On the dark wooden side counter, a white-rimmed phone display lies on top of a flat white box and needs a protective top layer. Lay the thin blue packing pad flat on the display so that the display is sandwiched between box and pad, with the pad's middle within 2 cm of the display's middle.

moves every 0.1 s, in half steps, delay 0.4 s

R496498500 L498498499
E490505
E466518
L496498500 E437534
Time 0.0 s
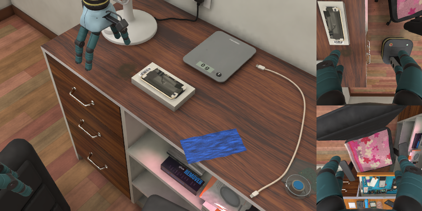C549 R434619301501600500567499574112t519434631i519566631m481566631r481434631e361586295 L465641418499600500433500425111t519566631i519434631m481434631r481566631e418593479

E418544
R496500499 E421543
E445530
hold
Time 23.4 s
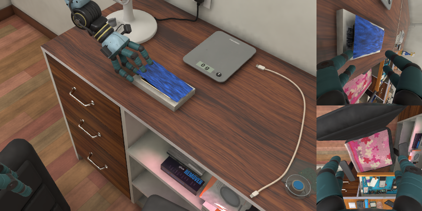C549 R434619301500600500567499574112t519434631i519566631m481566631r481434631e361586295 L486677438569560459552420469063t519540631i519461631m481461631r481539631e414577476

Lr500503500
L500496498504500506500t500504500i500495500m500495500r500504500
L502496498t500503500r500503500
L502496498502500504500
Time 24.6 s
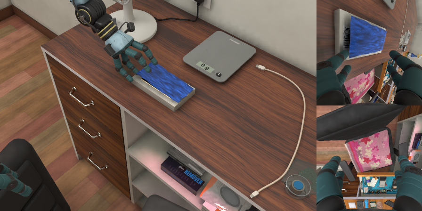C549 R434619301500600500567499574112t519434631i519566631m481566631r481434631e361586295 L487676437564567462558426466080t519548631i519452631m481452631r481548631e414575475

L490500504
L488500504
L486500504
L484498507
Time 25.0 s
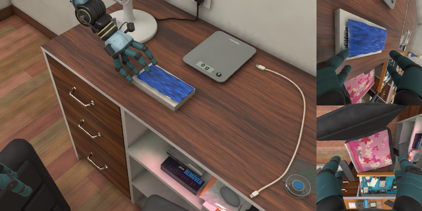C549 R434619301500600500567499574112t519434631i519566631m481566631r481434631e361586295 L487677438564567462558426466080t519548631i519452631m481452631r481548631e414575474

L484496507
L482492507t500502500i500498500m500498500r500502500
L482488505
L482484503t500503500i500497500m500497500r500503500
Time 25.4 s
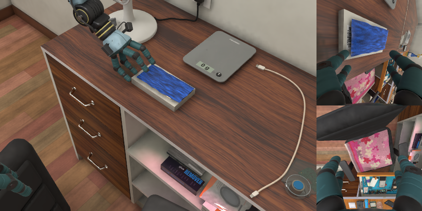C549 R434619301500600500567499574112t519434631i519566631m481566631r481434631e361586295 L485677438564567462558426466080t519548631i519452631m481451631r481548631e413574475

L486480500498500498500m500498500
L490478500496500494500t500503500i500497500m500497500r500503500
L492476500494500492500
L492474500494502490500t500503500i500496500m500496500r500504500
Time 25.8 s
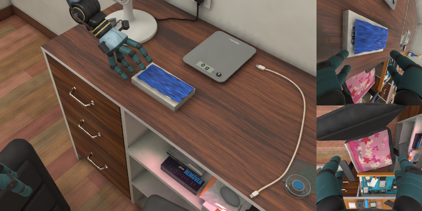C549 R434619301500600500567499574112t519434631i519566631m481566631r481434631e361586295 L483676439564567462558426466083t519550631i519450631m481450631r481549631e411573475

L490470500494500488500i500497500
L488466500492500486500t500504500i500496500m500496500r500505500
L488460498491500484500
L486458496489500482500t500505500i500495500m500495500r500505500
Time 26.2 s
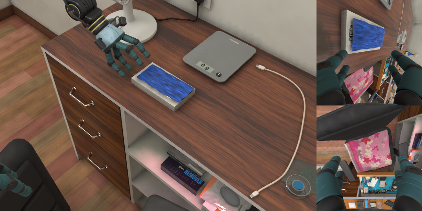C549 R434619301500600500567499574112t519434631i519566631m481566631r481434631e361586295 L481671440567563460555423468089t519553631i519447631m481447631r481552631e407570475

L488456496489500482500
L488454494489500482500t500504500i500495500m500495500r500504500
L490452494489502482500r500503500
L488452494489502482500t500504500i500496500m500496500r500504500
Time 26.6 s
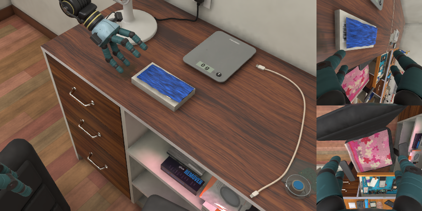C549 R434619301500600500567499574112t519434631i519566631m481566631r481434631e361586295 L480666439571556458549417471096t519557631i519444631m481444631r481557631e404569475

L490452492489500484500
L494454490491500484500t500503500i500497500m500497500r500503500
L496458490492500486500t500502500i500498500r500502500
L498464490492500486500t500502500i500498500m500498500r500502500
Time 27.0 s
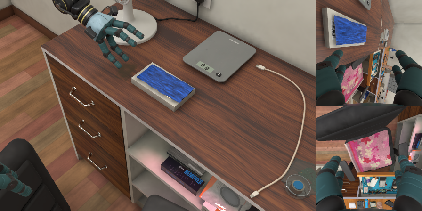C549 R434619301500600500567499574112t519434631i519566631m481566631r481434631e361586295 L478658439576546455540411477106t519561631i519439631m481439631r481561631e399566475

L498468492494500488500r500502500
L500474496494500490500i500499500m500499500
hold
L498492500
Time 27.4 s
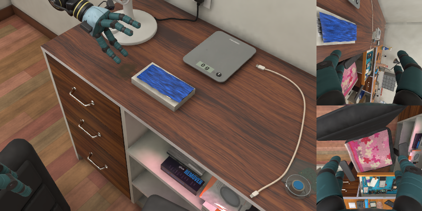C549 R434619301500600500567499574112t519434631i519566631m481566631r481434631e361586295 L478649437580536452531407482111t518565631i519435631m481435631r481565631e394564475

hold
hold
hold
hold
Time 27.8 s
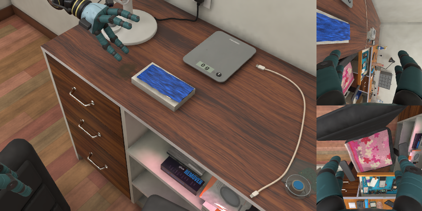C549 R434619301500600500567499574112t519434631i519566631m481566631r481434631e361586295 L478646436582531452527405485111t518566631i519434631m481434631r481566631e392564475

hold
hold
hold
hold
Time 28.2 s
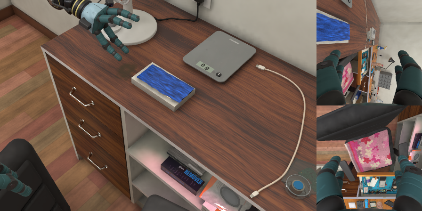C549 R434619301500600500567499574112t519434631i519566631m481566631r481434631e361586295 L478646436582531452527405485111t518566631i519434631m481434631r481566631e392564475

hold
hold
hold
